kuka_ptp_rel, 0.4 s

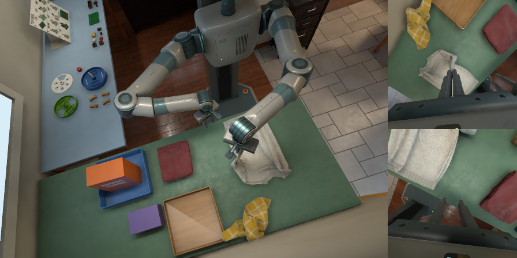R joints 105 53 -112 141 88 -77 65, 404 -244 142, 0 -1 -100, 36 -93 1, 39. L joints 101 -11 -86 53 98 -98 23, 651 -163 293, 0 0 -100, -67 -74 0, 4. Torso joints 683. Base. Camera 898 -292 1244, -40 -4 -91, 27 95 -16

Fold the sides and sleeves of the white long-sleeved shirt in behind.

R: PTP_REL {A1 -6.23, A2 -8.48, A3 0.22, A4 0.56, A5 -6.80, A6 1.29, A7 19.81}
R: GRIP(35.3)
L: PTP_REL {A1 0.07, A2 -0.03, A3 -0.10, A4 -0.02, A5 0.10, A6 0.04, A7 0.00}
L: GRIP(6.1)
